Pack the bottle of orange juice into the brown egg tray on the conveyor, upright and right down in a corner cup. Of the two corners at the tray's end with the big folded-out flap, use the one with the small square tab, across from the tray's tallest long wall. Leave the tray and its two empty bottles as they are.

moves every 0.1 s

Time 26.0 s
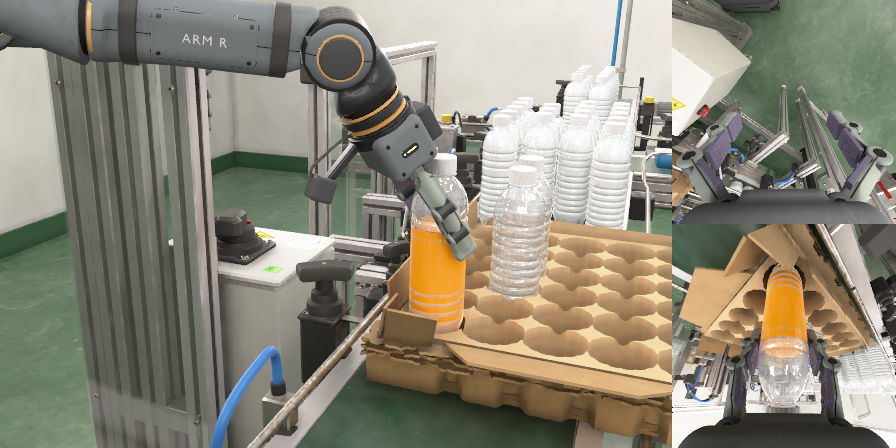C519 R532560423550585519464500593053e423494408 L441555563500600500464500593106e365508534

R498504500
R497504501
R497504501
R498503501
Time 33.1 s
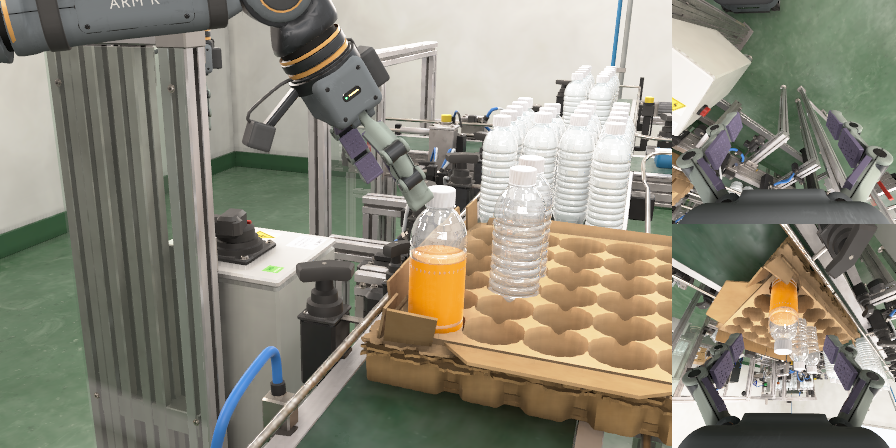C519 R517545418550585518465500594102e410499391 L441555563500600500464500593106e365508534

R482470493
R483471494
R484473495501499501503
R486476496
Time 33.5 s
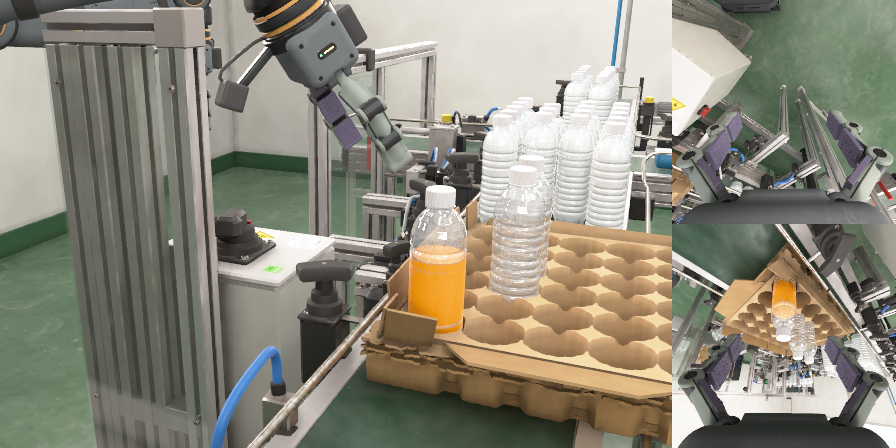C519 R512536416550585519465500594105e406496383 L441555563500600500464500593106e365508534

R487478496
R489480496
R490483496500500500500
R492487498
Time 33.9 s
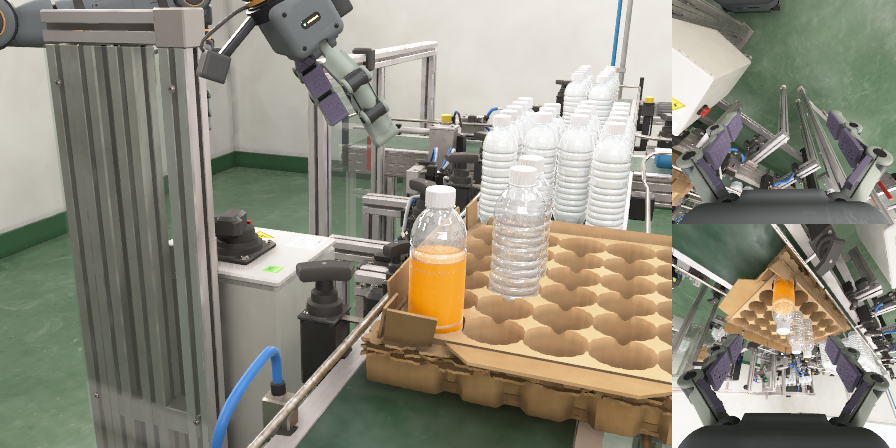C519 R509530415549585519464500593105e405492376 L441555563500600500464500593106e365508534

R494491499
hold
hold
hold
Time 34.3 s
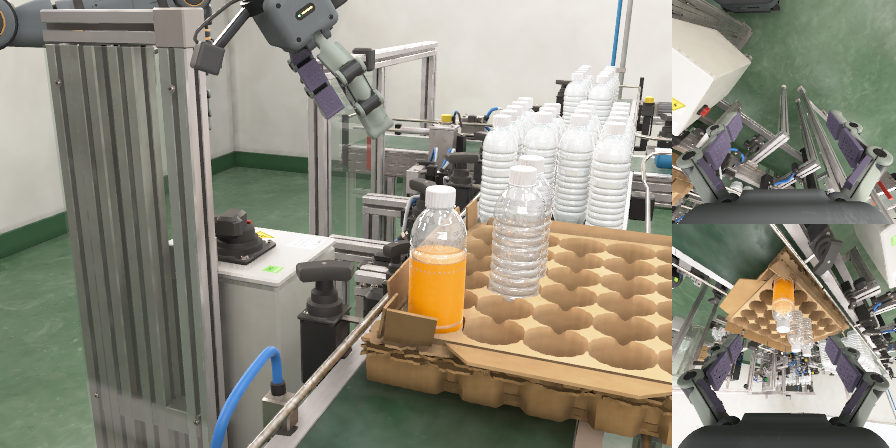C519 R508529415549585519464500593105e404490374 L441555563500600500464500593106e365508534

hold
hold
hold
hold
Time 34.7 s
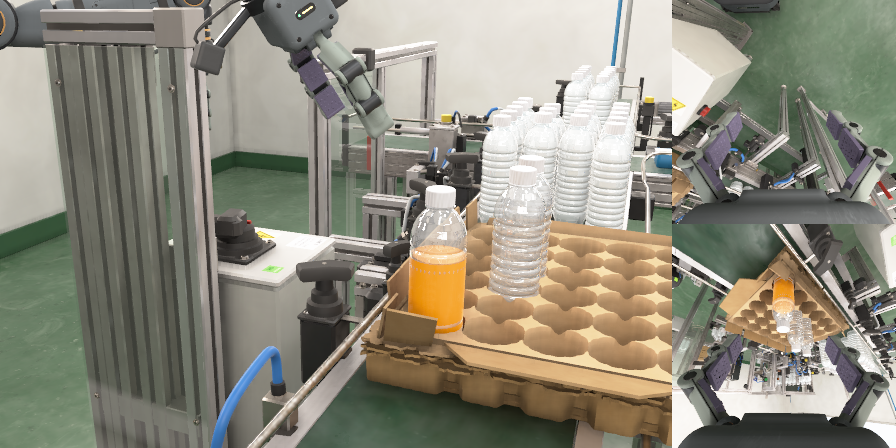C519 R508529415549585519464499593105e404490374 L441555563500600500464500593106e365508534

hold
hold
hold
hold
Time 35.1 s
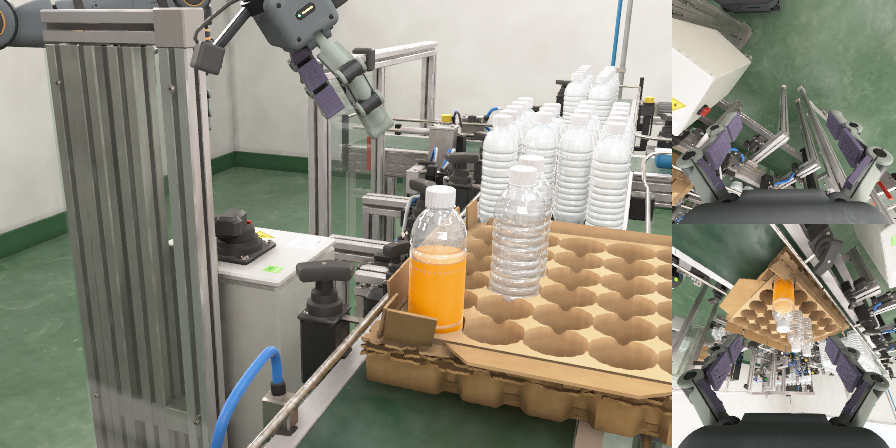C519 R508529415549585519464500593105e404490374 L441555563500600500464500593106e365508534

done
